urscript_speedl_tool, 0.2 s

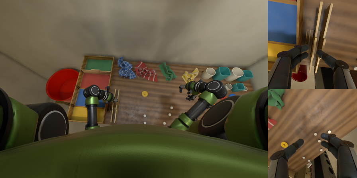R 361 726 242, 0 100 0, 71 0 -71, 45, tips 0 -32 146, 12 30 147, -12 30 147. L -178 821 212, -1 100 0, 100 1 -2, 20, tips 0 19 145, 12 -18 147, -12 -17 147. Base. Head 0 69. Camera 942, 0 93 36, 100 0 0

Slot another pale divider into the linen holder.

speedl(in_tool([0.000, 0.000, 0.000, 0.00, 0.00, 0.00]), a=5) # right
rq_move(164) # right
set_thumb([0.000, 0.000, 0.000]) # right
set_index([0.000, 0.000, 0.000]) # right
set_middle([0.000, 0.000, 0.000]) # right
speedl(in_tool([-0.013, 0.012, 0.054, 0.00, 0.00, 0.05]), a=5) # left
rq_move(214) # left
set_thumb([0.000, 0.000, 0.000]) # left
set_index([0.000, 0.000, 0.000]) # left
set_middle([0.000, 0.000, 0.000]) # left
set_base([0.000, 0.000, 0.00])
set_head([0.00, 0.00])
